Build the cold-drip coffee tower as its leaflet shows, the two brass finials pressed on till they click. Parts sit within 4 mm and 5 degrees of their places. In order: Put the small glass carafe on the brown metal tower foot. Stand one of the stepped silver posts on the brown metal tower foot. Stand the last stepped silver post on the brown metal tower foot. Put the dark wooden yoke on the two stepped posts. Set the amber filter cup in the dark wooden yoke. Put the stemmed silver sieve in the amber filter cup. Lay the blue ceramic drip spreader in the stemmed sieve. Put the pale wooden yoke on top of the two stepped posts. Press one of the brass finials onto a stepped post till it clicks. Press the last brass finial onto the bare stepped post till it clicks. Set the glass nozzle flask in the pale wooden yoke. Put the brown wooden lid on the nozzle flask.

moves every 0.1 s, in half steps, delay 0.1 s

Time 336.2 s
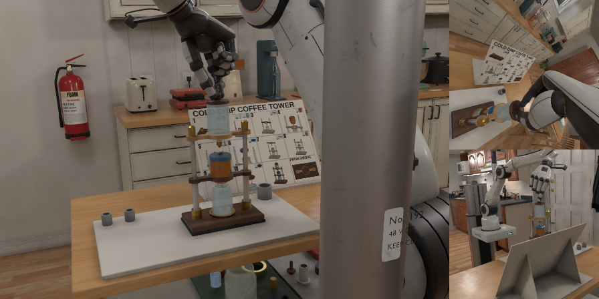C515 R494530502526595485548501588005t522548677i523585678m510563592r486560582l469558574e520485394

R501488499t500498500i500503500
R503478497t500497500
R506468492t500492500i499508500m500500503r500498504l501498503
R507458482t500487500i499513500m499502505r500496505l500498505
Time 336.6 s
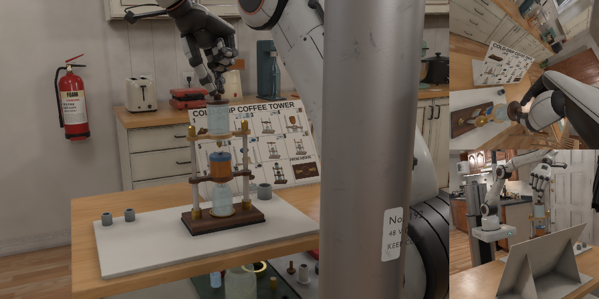C515 R494527502526595485548501588009t522545677i523587678m510564592r486560582l469558574e520485394

R514448460t499484500i499517500m499498509r500498509
R521446442t499482500i499517500m500499506
R527450425t500482500i500517500m500500503r500501505l501500502
R527460420t500484500i500515500m500500503r500500503l501500502
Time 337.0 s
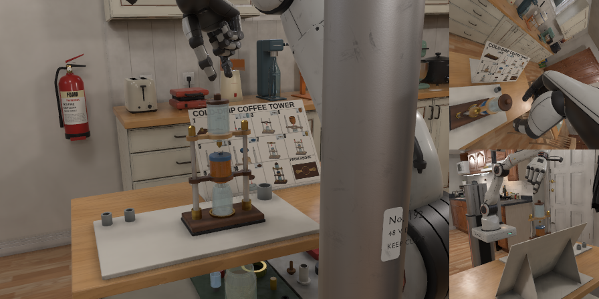C515 R497516493526595486548500588038t521526677i521608678m509563600r486557591l469556579e523481388

R526472427499500499500m500499505l501500502
R523486441l500500502
R516508462l500500502
R509522477l500500503
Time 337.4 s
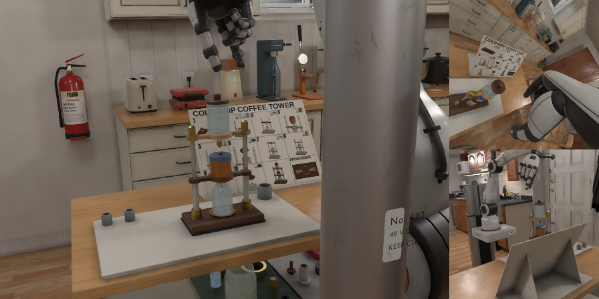C515 R502511478526595486548500588057t521513677i521620678m509562605r486557593l469556582e531473374

R504524490
R501518496l501499502
hold
hold
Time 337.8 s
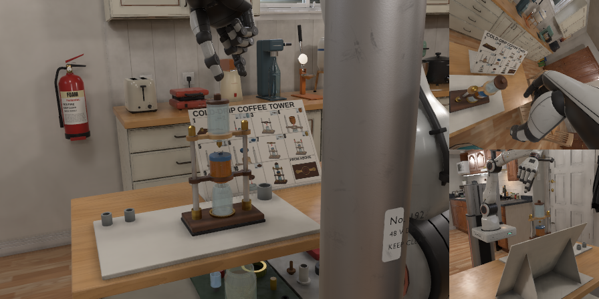C515 R503516477527595485548500588057t521513677i521620678m509562605r486557593l470556585e532472371

hold
hold
hold
hold
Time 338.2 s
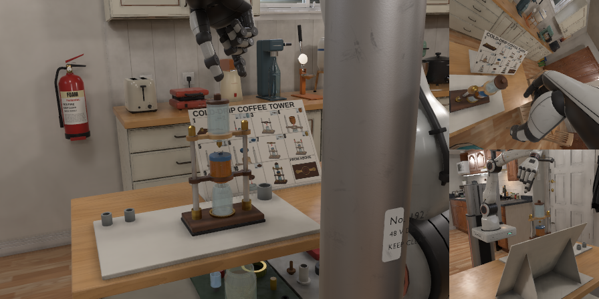C515 R503516477527595485548500588057t521513677i521620678m509562605r486557593l470555585e532472371

hold
hold
hold
hold
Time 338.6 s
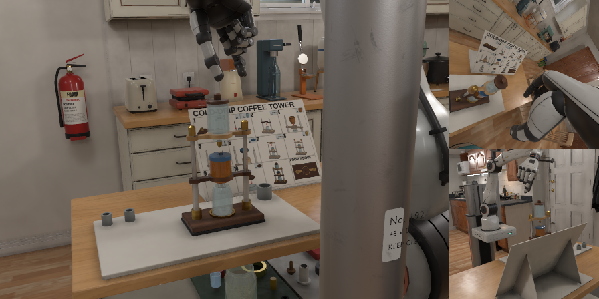C515 R503516477527595485548500588057t521513677i521620678m509562605r486557593l470555585e532472371

done
